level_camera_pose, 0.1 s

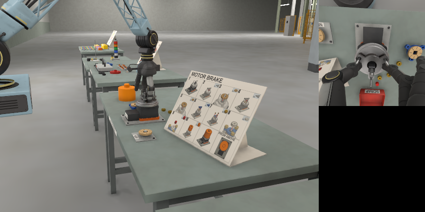R -60 346 1378, 0 100 0, -30 0 95, 51, tips 0 -39 176, 30 120 161, 0 36 178, -30 119 161. Base. Camera 472, 0 28 96, 100 0 0
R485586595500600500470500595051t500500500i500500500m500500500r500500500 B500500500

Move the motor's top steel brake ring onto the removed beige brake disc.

R485585595500600500470500595036t500521494i500492506m500470491r500492506
